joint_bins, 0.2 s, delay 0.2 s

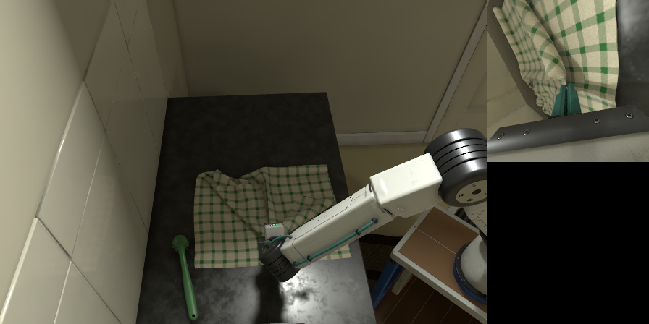R joints 41 33 106 -53 57 37, 579 -524 42, -44 -51 -74, 49 56 -67, 2. Camera 1033 -153 1096, -44 -46 -77, -69 72 -3

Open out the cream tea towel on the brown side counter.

125 130 128 129 129 131 0
